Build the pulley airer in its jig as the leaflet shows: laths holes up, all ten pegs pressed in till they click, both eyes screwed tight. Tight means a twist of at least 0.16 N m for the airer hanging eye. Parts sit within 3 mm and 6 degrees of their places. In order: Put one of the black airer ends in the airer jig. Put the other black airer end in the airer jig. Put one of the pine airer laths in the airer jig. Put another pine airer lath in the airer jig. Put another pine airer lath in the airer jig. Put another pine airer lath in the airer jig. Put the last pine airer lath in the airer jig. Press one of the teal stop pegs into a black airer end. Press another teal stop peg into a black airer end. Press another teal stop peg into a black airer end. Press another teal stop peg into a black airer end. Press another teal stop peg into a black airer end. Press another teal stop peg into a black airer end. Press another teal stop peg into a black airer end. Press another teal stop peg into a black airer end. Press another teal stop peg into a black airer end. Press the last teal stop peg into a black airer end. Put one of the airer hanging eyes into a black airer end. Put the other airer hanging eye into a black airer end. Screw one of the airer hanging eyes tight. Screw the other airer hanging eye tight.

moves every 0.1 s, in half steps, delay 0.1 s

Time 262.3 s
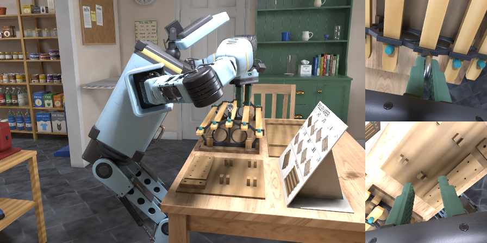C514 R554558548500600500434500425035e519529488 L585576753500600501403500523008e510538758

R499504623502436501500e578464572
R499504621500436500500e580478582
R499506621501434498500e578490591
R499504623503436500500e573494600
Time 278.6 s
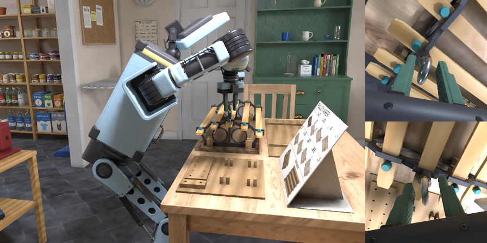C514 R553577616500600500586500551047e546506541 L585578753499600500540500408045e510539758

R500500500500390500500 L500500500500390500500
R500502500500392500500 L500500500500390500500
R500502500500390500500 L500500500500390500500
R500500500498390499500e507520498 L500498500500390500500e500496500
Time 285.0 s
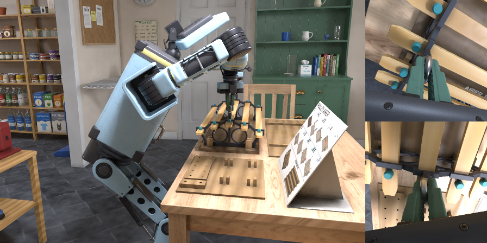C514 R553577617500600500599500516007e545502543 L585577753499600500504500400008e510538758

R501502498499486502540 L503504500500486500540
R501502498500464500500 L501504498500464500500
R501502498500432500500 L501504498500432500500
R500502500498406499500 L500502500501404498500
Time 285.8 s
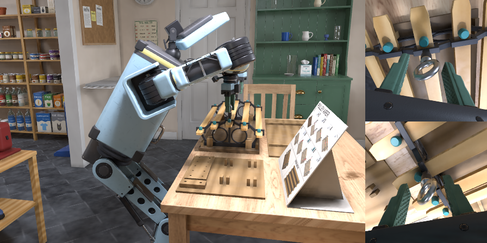C514 R553578616500600500530500595047e548511540 L585578753500600500591500458048e509538758

R500500500500390500500 L500500500500390500500
R502500501500390500500 L500500500500390500500
R500500500500390500500 L500500500500392500500e502496501
R500500500500390500500 L502500501500390500500
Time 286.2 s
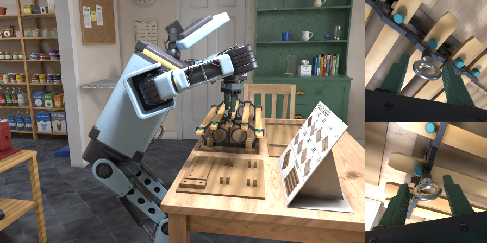C514 R553578617500600500458500591047e550516540 L585578753500600500596500530048e510539758

R500500500500390500500e504514501 L500500500500390500500
R500500500500394500460 L500500500500394500460
R500500500500406500460 L500500500500406500460
R500502500500432500461 L500500500500430500462
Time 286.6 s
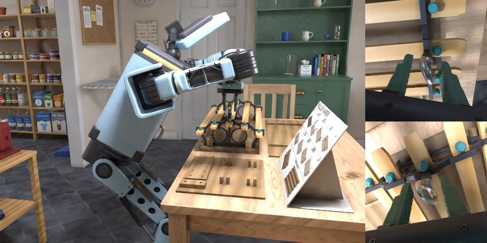C514 R553578617500600500403500524025e552521539 L585578753500600500536500593023e510539758

R500500500500504500500 L500500500500496500500e497492503
R501500498500574500500 L500500500500562500500
R503502500500604500500 L500504500500592500500
R503502500500610500500e493476502 L500504500500598500500
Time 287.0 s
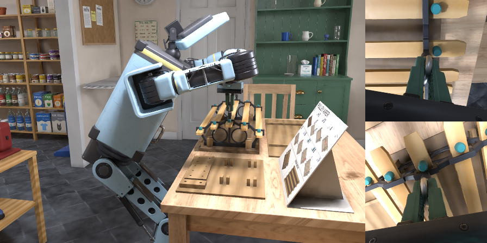C514 R553577617500600500417500556007e551520539 L585577753500600500561500579008e509538758

R503502500500612500500 L500504500500598500500
R503502500500614500500 L500502500500598500500
R503502500500614500500 L500502500500598500500
R503502500500610500500e489468506 L500502500500596500500
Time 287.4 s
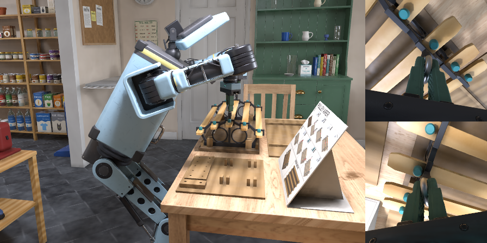C514 R553577617500600500486500599007e550515540 L585577753500600500598500517008e510539758

R504502498499612502500 L500502500500596500500
R504502498499612502500 L500502500500596500500e499496502
R504502498500612500500 L500502500500598500500
R503502497500612500500 L500502500500596500500
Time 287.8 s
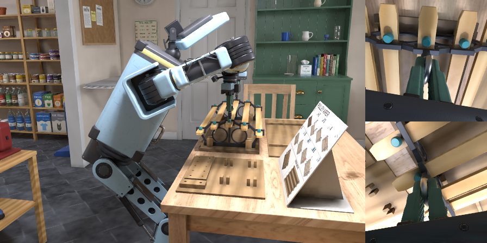C514 R553578617500600500564500577007e547508541 L585577753500600500585500447008e509539758

R503502497499614502500 L500502500500596500500
R503502497499602502540 L500502500500598500500e499498502
R503502497499550502500 L500502500500598500500
R501502498497490500500 L500502500500588500540
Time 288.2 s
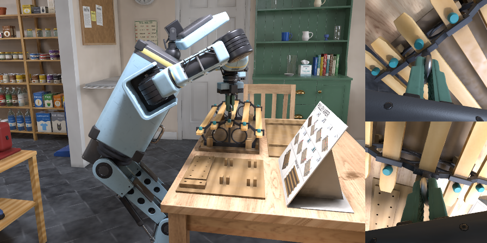C514 R553578617500600500597500523016e545504542 L585578753500600500536500407008e510539758

R500500500500438500500 L500502500500540500500
R500500500500406500500 L502504501500484500500
R500500500500394500500e510524495 L502500501500436500500
R502500501500392500500 L500500500500406500500e499496502
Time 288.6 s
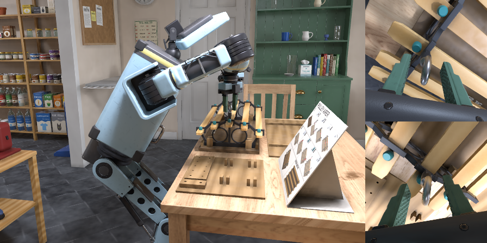C514 R553578616500600500573500568047e547507541 L585578753500600500522500403048e510539758

R500500500500390500500 L500500500500392500500
R500500500500390500500 L500498500500390500500
R500502500500390500500 L500500500500390500500
R500500500500390500500 L501500498500390500500e499496502
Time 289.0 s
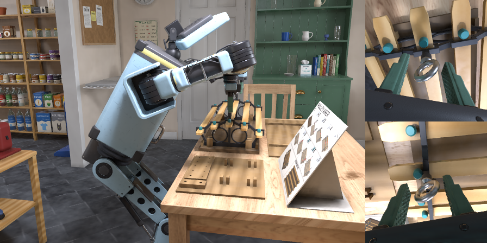C514 R553578617500600500488500599047e550515540 L585578753500600500591500458048e510539758

R500500500500390500500 L500500500500390500500
R500502500500390500500e505518497 L500500500500390500500
R500502500500392500500 L500502500500392500500
R499500502500392500460 L500500500500390500500
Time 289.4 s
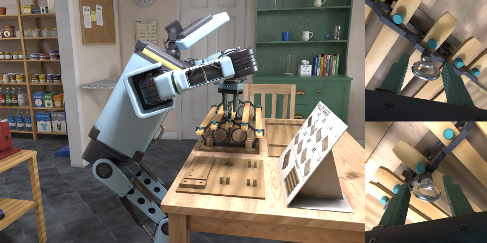C514 R553578617500600500418500558047e551519540 L585578753500600500592500539048e510539758

R500500500500404500460 L500500500500390500500
R500500500500430500460 L500500500500392500460e499496502
R500500500500500500468 L498500499500404500460
R500500500500566500500e496484499 L500498500500430500461
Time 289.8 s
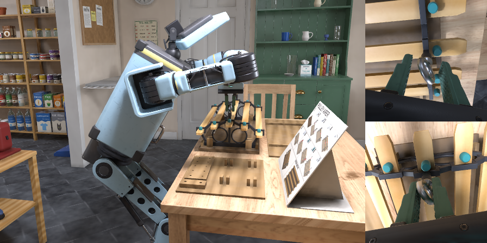C514 R553578617500600500402500519007e552522540 L585578753501600500536500593025e509538758

R501502498500596500500 L500502500499502502500
R501502498500604500500 L500500500499572502500
R501502498500604500500 L500504500500604500500e497496503
R501502498500602500500e492474501 L500504500500610500500
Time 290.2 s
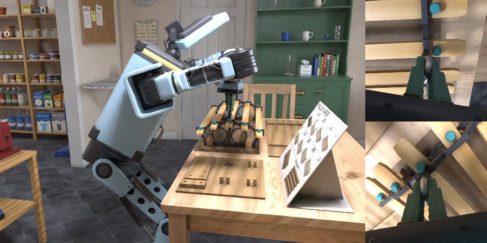C514 R553578617500600500441500581007e551518540 L585578753500600500565500576008e509538758

R501502498500602500500 L500504500500608500500
R503502500498596499500 L500504500500610500500
R503502500497564500500 L500504500500612500500
R504502498500526500500 L500504500500610500500
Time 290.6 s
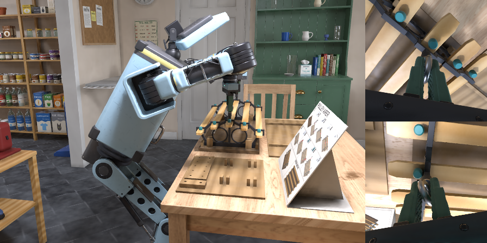C514 R553578617500600500498500600015e549514540 L585578753500600500600500505008e510539758

L500504500500610500500e502498501
R506502500 L500504500500602500500
L500504500500568500500
L500504500502528501500
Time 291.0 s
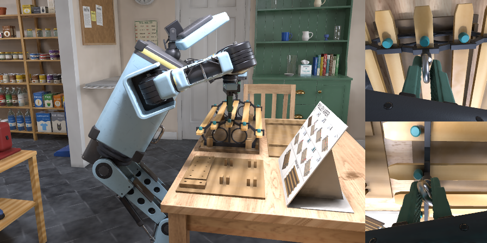C514 R553578617500600500499500600015e549514540 L585578753500600499582500443015e510539758

hold
hold
R506502500500506500535 L502504501500506500535
hold
hold
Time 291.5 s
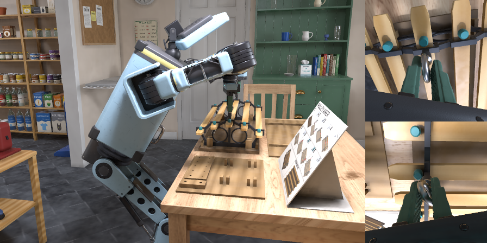C514 R553578617500600500500500600023e549514540 L585578753500600500581500442027e510539758

hold
hold
hold
R500488500 L500488500
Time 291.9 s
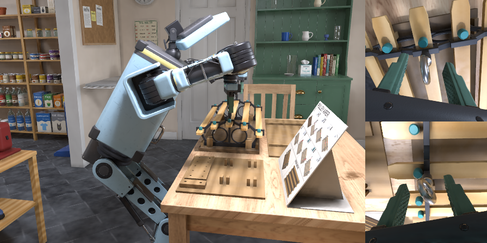C514 R553578617500600500502500600050e549514540 L585578753500600500580500440050e510539758

R500470500 L500468500
R500450500 L500450500
R500436497 L500436500
R501434498 L500432500e513474491
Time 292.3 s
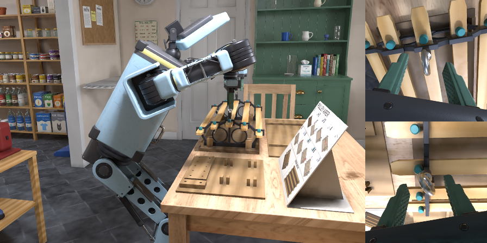C514 R553570616500600500502500600050e547509539 L585570753500600500580500440050e511536757

R502444501 L500442500e512476492
R502462501 L500460500e505484494
R500484500
L500498500
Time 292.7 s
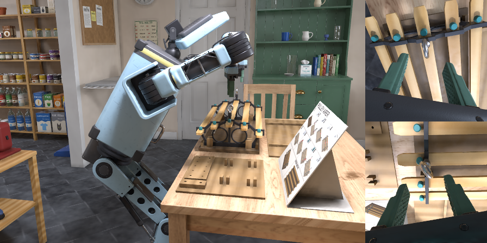C514 R554559616500600500502500600050e546505540 L585559753500600500580500440050e513533755

hold
L500500500
hold
hold
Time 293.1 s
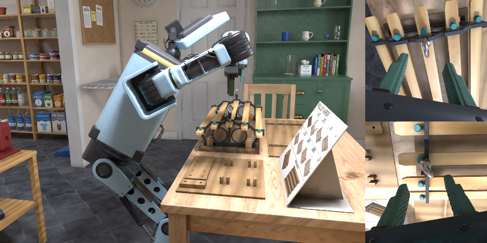C514 R554559616500600500502500600050e546505540 L585559753500600500580500440050e513533755

hold
hold
hold
hold
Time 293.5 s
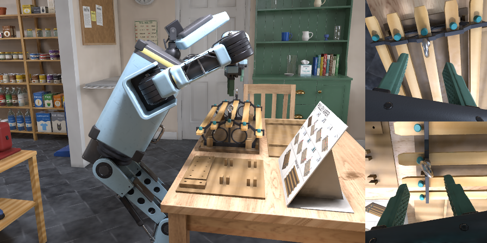C514 R554559616500600500502500600050e546505540 L585559753500600500580500440050e513533755

done
